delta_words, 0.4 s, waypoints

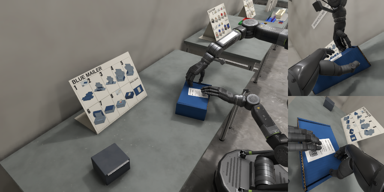R 322 675 1040, -1 100 -1, -91 -2 -41, 44, tips 15 17 124, 21 76 125, 4 76 125, -12 76 121, -27 79 109. L 391 712 944, -68 65 34, 61 76 -23, 87, tips 83 -16 104, 22 -117 119, 4 -120 123, -13 -115 119, -31 -111 98. Base. Camera 1550, 0 60 80, 100 -1 0

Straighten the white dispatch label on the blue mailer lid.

R right 1 down 7 away 1 tipaway 0 open 1t500500500i500500500m500503501r500500500l500501499 L right 22 down 5 near 1 tipnear 2 ccw 3 tipright 3 close 1t505498497i500500500m500500500r500501500l500499499 B500500500
